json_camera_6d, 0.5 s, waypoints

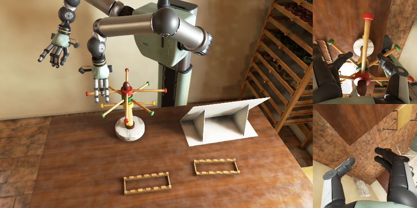R -489 -206 1137, -31 91 29, -22 23 -95, 48, tips 0 -34 145, 23 32 146, 0 31 147, -23 102 129. L -259 -75 1127, -2 73 68, -10 -68 73, 59, tips 0 39 145, 23 -102 129, 0 -37 147, -23 -100 132. Base. Camera 1036, 2 -73 -68
{"right": {"position": [-0.489, -0.206, 1.137], "rotation": [0.925, 0.356, -0.129, -0.221, 0.232, -0.947], "gripper": 0.048, "thumb": [0.000, -0.034, 0.145], "index": [0.023, 0.032, 0.146], "middle": [0.000, 0.031, 0.147], "ring": [-0.023, 0.102, 0.129]}, "left": {"position": [-0.259, -0.075, 1.127], "rotation": [-0.995, 0.050, -0.086, -0.097, -0.680, 0.727], "gripper": 0.059, "thumb": [0.000, 0.039, 0.145], "index": [0.023, -0.102, 0.129], "middle": [0.000, -0.037, 0.147], "ring": [-0.023, -0.100, 0.132]}, "base": [0.000, 0.000, 0.000]}

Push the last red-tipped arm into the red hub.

{"right": {"position": [-0.489, -0.206, 1.137], "rotation": [0.925, 0.358, -0.127, -0.220, 0.233, -0.947], "gripper": 0.048, "thumb": [0.000, -0.034, 0.145], "index": [0.023, 0.032, 0.147], "middle": [0.000, 0.032, 0.147], "ring": [-0.023, 0.102, 0.129]}, "left": {"position": [-0.223, -0.077, 1.078], "rotation": [-0.993, 0.018, -0.114, -0.099, -0.644, 0.759], "gripper": 0.060, "thumb": [0.000, 0.040, 0.145], "index": [0.023, -0.103, 0.128], "middle": [0.000, -0.039, 0.147], "ring": [-0.023, -0.103, 0.128]}, "base": [0.000, 0.000, 0.000]}
